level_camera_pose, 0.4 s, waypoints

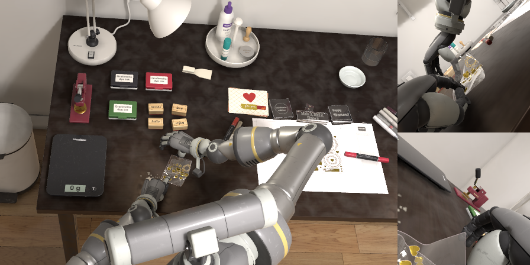R 100 1579 996, -31 93 21, -82 -37 44, 35, tips 15 16 104, 18 63 105, 3 64 105, -10 64 102, -23 66 92. L 78 1612 865, 13 91 40, -28 43 -86, 0, tips 27 -65 80, 24 -92 102, 5 -33 54, -8 -32 50, -18 -32 46. Camera 2360, 10 82 56, 99 -12 0
R525895499469593521418463544035t500500500i500500500m500500500r500500500l500500500 L520903466513591540472543414000t500500500i500500500m500500500r500500500l500500500

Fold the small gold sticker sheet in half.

R525895499469593521418463544037t501496501i500501500m500501500l500500499 L519905466513591540472542414000i500500499m499500500l500501501
